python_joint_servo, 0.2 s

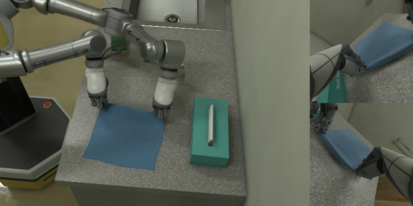R joints 104 -6 -74 47 -118 101 -75, 600 238 43, 0 0 -100, 81 -59 0, 0, tips 17 44 135, 24 54 136, 5 54 135, -11 51 132. L joints 57 51 -23 73 82 -82 -30, 764 366 42, 0 0 -100, -62 78 0, 0, tips 17 -43 135, 26 -54 136, 6 -53 135, -11 -52 132. Torso joints 648. Camera 1247 -91 1003, -44 40 -81, 65 76 2
right.servo_j([1.809, -0.098, -1.290, 0.822, -2.063, 1.759, -1.301])
right.gripper.move(0.000)
right.move_thumb(0.017, 0.044, 0.135)
right.move_index(0.024, 0.054, 0.136)
right.move_middle(0.005, 0.054, 0.135)
right.move_ring(-0.011, 0.051, 0.132)
left.servo_j([0.986, 0.885, -0.410, 1.276, 1.430, -1.434, -0.523])
left.gripper.move(0.000)
left.move_thumb(0.017, -0.043, 0.135)
left.move_index(0.026, -0.054, 0.136)
left.move_middle(0.006, -0.053, 0.135)
left.move_ring(-0.011, -0.052, 0.132)
torso.move(0.648)

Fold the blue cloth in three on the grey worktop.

right.servo_j([1.810, -0.095, -1.290, 0.829, -2.061, 1.762, -1.298])
right.move_thumb(0.021, 0.076, 0.120)
right.move_index(0.020, 0.035, 0.127)
right.move_middle(0.006, 0.046, 0.131)
left.move_thumb(0.021, -0.075, 0.120)
left.move_index(0.020, -0.035, 0.127)
left.move_middle(0.006, -0.045, 0.131)
